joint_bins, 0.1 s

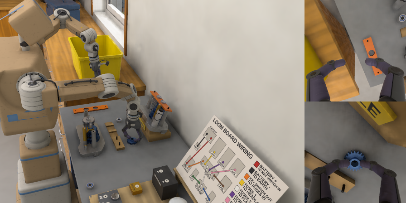R joints 89 -6 -138 51 -48 27 -149, 478 -137 871, 0 0 -100, 60 -80 0, 22, tips 0 -21 130, 0 18 131. L joints 115 46 -125 110 -61 4 -138, 409 317 1009, 15 -6 -99, -34 -94 0, 45, tips 0 31 130, 0 -30 130. Torso joints 587. Base. Camera 42 -1302 1865, 36 78 -51, 92 -38 7

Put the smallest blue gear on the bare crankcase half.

128 128 128 128 128 128 128 10 128 133 126 128 121 125 128 128 128 128 128 128 128 92 128 128 128 128 128 128 128 128 128 128
